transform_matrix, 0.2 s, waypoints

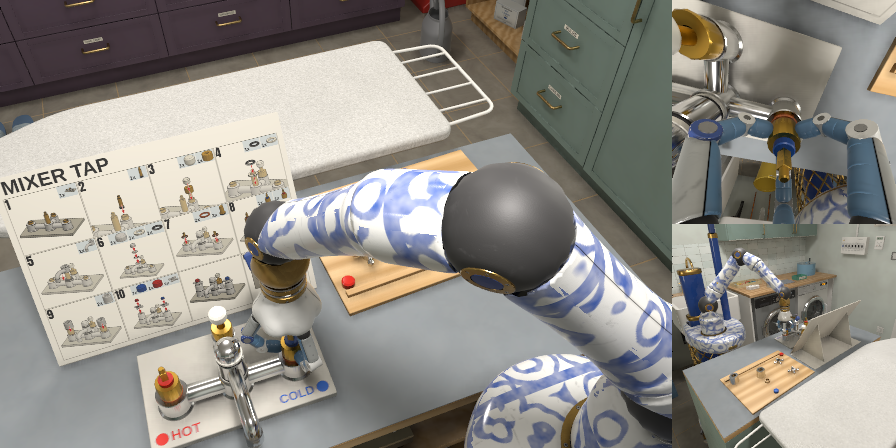R 365 339 64, 0 0 -100, -27 -96 0, 27, tips 0 -22 132, 18 11 132, -19 10 132. Base. Camera -121 432 853, 64 -22 -73, -35 -94 -3
matrix: 0.961 -0.275 -0.001 0.365 -0.275 -0.961 0.000 0.339 -0.001 0.000 -1.000 0.064; gripper: 0.027; thumb: 0.000 -0.022 0.132; index: 0.018 0.011 0.132; middle: -0.019 0.010 0.132
base: 0.000 0.000 0.000

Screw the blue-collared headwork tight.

matrix: 0.968 -0.250 -0.001 0.365 -0.250 -0.968 0.000 0.339 -0.001 0.000 -1.000 0.065; gripper: 0.013; thumb: 0.000 -0.021 0.131; index: 0.016 0.010 0.131; middle: -0.017 0.009 0.131
